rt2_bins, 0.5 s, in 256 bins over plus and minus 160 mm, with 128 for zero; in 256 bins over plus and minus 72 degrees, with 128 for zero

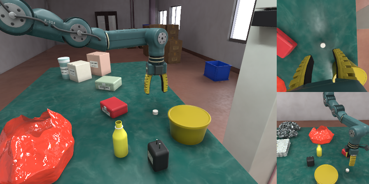R 480 134 120, 0 0 -100, 100 0 0, 60. Camera 290 -516 426, 15 90 -42, 98 -18 -3

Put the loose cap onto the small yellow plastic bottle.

0 128 128 95 128 128 128 90
